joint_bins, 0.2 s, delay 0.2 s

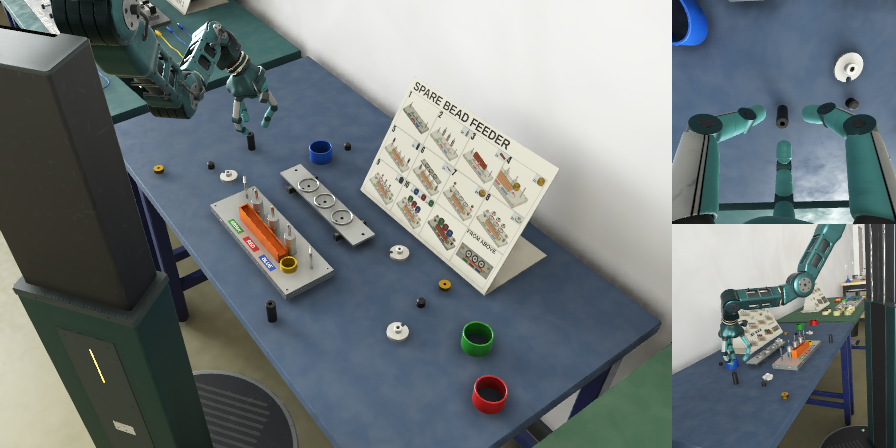R joints -11 30 64 -39 -86 -101, 559 20 98, -1 -1 -100, -36 93 0, 46, tips 0 -32 153, 27 15 152, -27 16 153. Torso joints 812. Base. Camera -706 -648 1078, 69 24 -69, 32 -95 -1

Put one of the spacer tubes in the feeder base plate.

128 129 126 129 130 128 79 128 128 128 128 128 128 128 128 128 128 128 128 128
